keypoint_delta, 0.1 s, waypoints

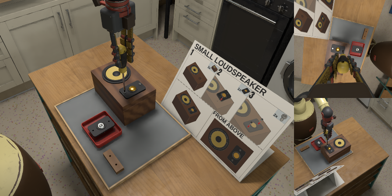R -79 507 633, 0 100 0, -62 0 -79, 30. Camera 803, 0 74 67, 100 0 0

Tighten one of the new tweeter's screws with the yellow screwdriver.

R498503499510499467490499533
